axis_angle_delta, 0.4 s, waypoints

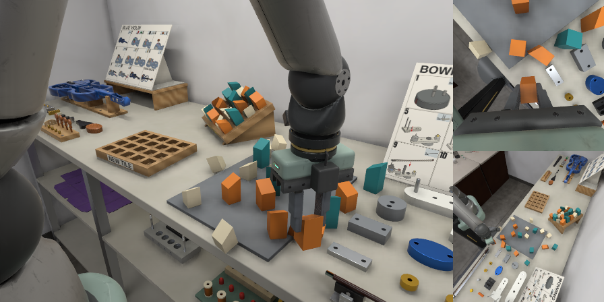R 80 -396 96, 0 -1 -100, -12 -99 1, 31. Base. Camera -256 -128 406, 85 -34 -41, -38 -92 -4

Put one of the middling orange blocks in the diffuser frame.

position: 5.3 1.9 3.3; rotation: 0.13 0.01 0.99 3.2; gripper: 2.1
base: 0.0 0.0 0.0
